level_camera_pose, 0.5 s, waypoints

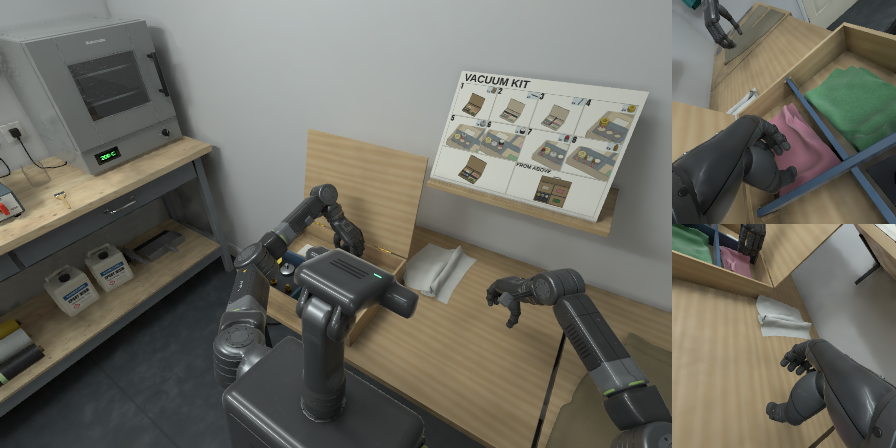R 380 775 618, 0 100 0, -24 0 97, 58, tips 15 10 124, 21 83 125, 4 83 125, -13 84 121, -28 86 109. L -15 829 916, -8 100 6, -81 -10 58, 25, tips 15 -27 124, 21 -67 125, 4 -67 125, -12 -67 121, -28 -69 109. Base. Camera 903, -3 60 80, 100 6 0
R595694405500600500476500597058t500500500i500500500m500500500r500500500l500500500 L496707479492600506419490558025t500500500i500500500m500500500r500500500l500500500 B500500500

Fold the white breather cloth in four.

L502694474500600500412500547025r500500501
